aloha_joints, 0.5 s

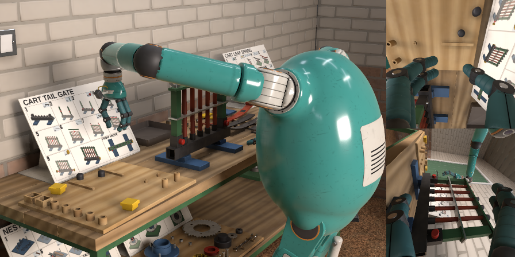R joints 68 79 -124 115 46 71 -10, 287 -174 962, 23 95 21, -23 -15 96, 126, tips 0 -75 146, 12 74 147, -12 74 147. L joints 101 68 -90 79 -73 85 31, 528 318 1033, -1 0 -100, 100 2 -1, 40, tips 0 29 145, 12 -28 146, -12 -28 146. Torso joints 487. Base. Camera -721 1568 1523, 58 -77 -28, -80 -60 -1
[1.756, 1.186, -1.566, 1.379, -1.274, 1.491, 0.544, 0.31, 0.000, 0.029, 0.145, 0.012, -0.028, 0.146, -0.012, -0.028, 0.146, 1.192, 1.381, -2.172, 2.009, 0.796, 1.234, -0.176, 1.00, 0.000, -0.075, 0.146, 0.012, 0.074, 0.147, -0.012, 0.074, 0.147, 0.487, 0.000, 0.000, 0.000]

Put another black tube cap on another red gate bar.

[1.618, 1.139, -1.581, 1.250, -1.318, 1.376, 0.428, 0.32, 0.000, 0.028, 0.145, 0.012, -0.029, 0.146, -0.012, -0.028, 0.146, 1.192, 1.381, -2.172, 2.009, 0.795, 1.235, -0.176, 1.00, 0.000, -0.075, 0.146, 0.012, 0.074, 0.147, -0.012, 0.074, 0.147, 0.487, 0.000, 0.000, 0.000]
